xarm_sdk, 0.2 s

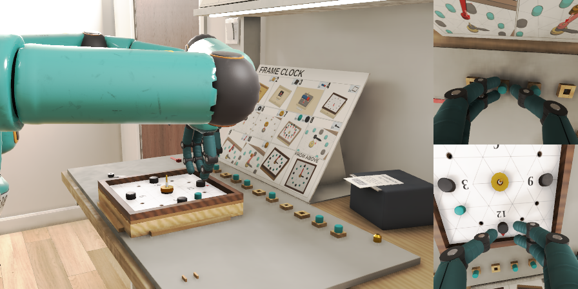R 513 -6 79, 0 12 -99, 1 99 12, 23, tips 0 -21 146, 12 19 147, -12 20 147. L 641 207 33, -1 7 -100, 0 -100 -7, 14, tips 0 15 145, 12 -16 146, -12 -16 146. Base. Camera 121 -825 337, 46 86 -22, 88 -47 -1
right.set_servo_cartesian([513.1, -6.4, 79.0, 172.9, 0.0, 179.5])
right.set_gripper_position(154)
right.move_thumb(0.0, -20.8, 145.8)
right.move_index(11.5, 18.8, 146.6)
right.move_middle(-11.5, 19.5, 146.7)
left.set_servo_cartesian([641.1, 207.4, 32.8, -175.9, 0.6, -0.2])
left.set_gripper_position(92)
left.move_thumb(0.0, 15.0, 145.1)
left.move_index(11.5, -15.9, 146.1)
left.move_middle(-11.5, -15.6, 146.3)
base.move(0.0, 0.0, 0.0)

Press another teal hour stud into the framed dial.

right.set_servo_cartesian([513.0, 8.5, 78.0, 171.8, 0.0, 179.5])
right.set_gripper_position(155)
right.move_thumb(0.0, -20.5, 145.7)
right.move_index(11.5, 18.7, 146.7)
right.move_middle(-11.5, 19.6, 146.6)
left.set_servo_cartesian([641.0, 207.7, 33.0, -176.0, 0.5, -0.2])
left.set_gripper_position(51)
left.move_thumb(0.0, 11.0, 145.1)
left.move_index(11.5, -11.9, 146.1)
left.move_middle(-11.5, -11.6, 146.3)
base.move(0.0, 0.1, 0.0)
